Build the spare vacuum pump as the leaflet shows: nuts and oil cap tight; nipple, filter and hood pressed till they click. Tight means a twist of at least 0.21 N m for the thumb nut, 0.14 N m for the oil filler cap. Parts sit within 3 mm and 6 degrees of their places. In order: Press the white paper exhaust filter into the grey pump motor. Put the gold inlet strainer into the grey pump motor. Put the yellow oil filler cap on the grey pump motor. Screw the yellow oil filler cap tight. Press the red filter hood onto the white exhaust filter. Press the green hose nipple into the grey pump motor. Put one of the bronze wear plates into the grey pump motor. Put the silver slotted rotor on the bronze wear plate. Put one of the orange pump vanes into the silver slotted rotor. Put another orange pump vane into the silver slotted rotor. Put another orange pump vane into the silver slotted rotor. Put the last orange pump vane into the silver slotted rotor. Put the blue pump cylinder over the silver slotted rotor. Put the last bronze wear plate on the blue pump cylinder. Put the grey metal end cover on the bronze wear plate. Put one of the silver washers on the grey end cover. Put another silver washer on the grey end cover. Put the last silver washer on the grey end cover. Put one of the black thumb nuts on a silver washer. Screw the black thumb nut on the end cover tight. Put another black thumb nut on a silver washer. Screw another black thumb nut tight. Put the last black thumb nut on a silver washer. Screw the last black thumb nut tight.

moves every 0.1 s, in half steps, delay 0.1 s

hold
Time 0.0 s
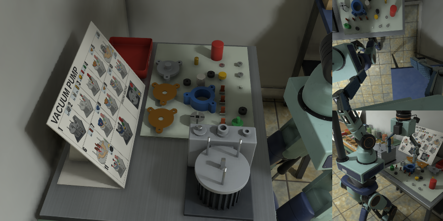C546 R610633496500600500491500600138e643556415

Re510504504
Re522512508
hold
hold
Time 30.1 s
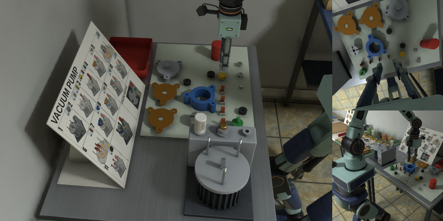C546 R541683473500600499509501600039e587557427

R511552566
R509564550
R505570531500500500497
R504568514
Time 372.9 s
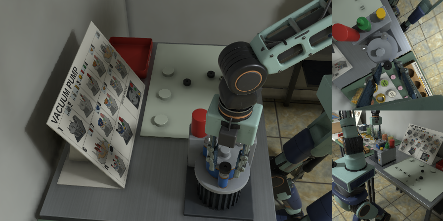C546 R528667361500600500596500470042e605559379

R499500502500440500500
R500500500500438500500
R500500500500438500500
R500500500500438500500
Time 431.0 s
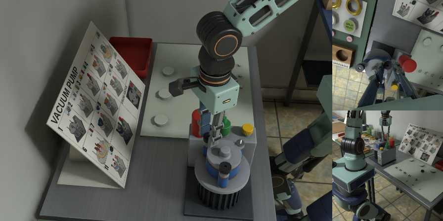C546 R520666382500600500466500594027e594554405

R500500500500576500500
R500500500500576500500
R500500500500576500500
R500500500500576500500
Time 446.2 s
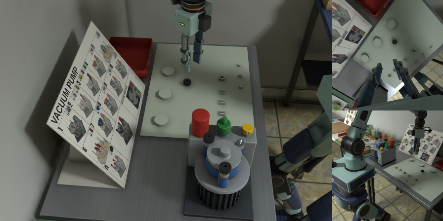C546 R514675463500600499560501580040e577562422

R496538550500466500500
R495538551500466500500
R496538547502466501500
R496544541502468501503
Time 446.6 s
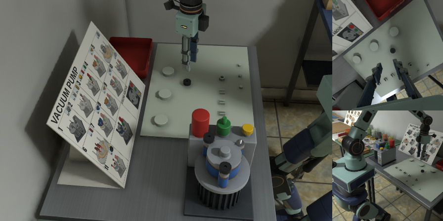C546 R513683474501600499537501593040e572567430

R495556536502476501500e470530525
R496566529500486500497
R498570517500494500500
R498566506
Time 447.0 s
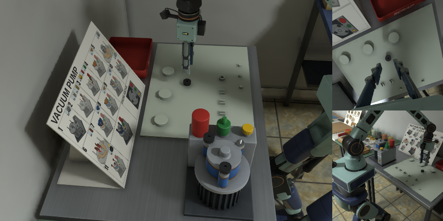C546 R512696481501600499522501598040e565575436

R501558498
R501546498
R501532498
R501520498
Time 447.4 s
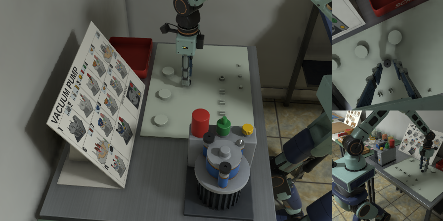C546 R512708481501600499522501598039e561580438

R501510498
hold
hold
hold
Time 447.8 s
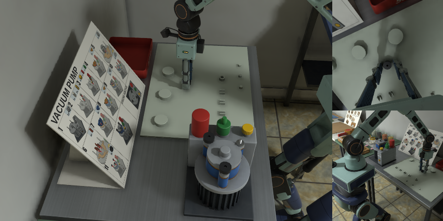C546 R512710481500600499522500598039e561580439

hold
R500500500500500500461
hold
hold
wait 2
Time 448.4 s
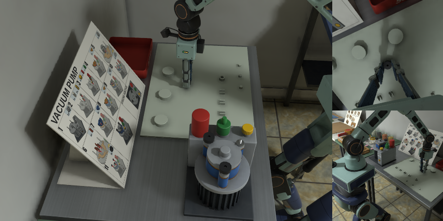C546 R512710481500600499522500598026e561580439

hold
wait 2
R500492500
R500484500
R503474500
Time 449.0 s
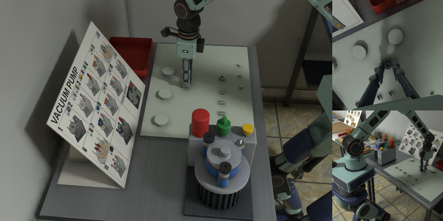C546 R512708481500600499522500598026e561579438

R503464500
R501450496
R502440489500498500500
R509436471500490500500
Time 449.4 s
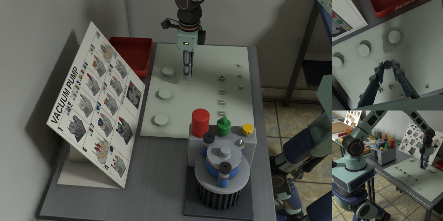C546 R513698480500600500521500598026e566573436

R514436454500480500500
R514438441501472498500
R516442437500472497500
R517444435498472499500
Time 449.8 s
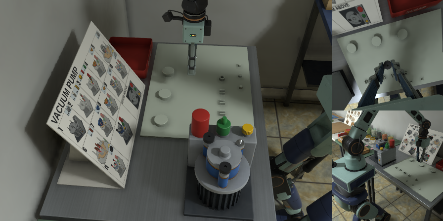C546 R516684468500600500503500600026e576563428

R520444435498472499500
R517444435498472499500
R514444435498472499500
R516446439500474500500
